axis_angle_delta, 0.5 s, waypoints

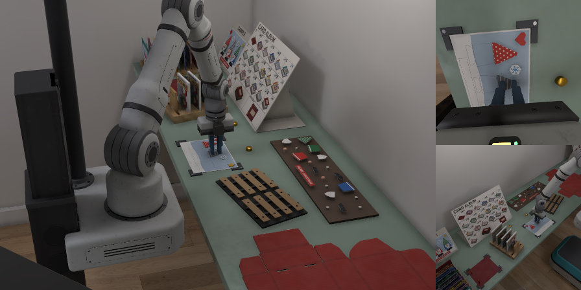R 382 374 17, 0 1 -100, 100 0 0, 14. Base. Camera -108 -1360 1035, 24 84 -48, 96 -28 0

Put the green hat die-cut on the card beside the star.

position: 3.5 -0.1 3.5; rotation: -0.03 0.02 1.00 2.3; gripper: 5.7
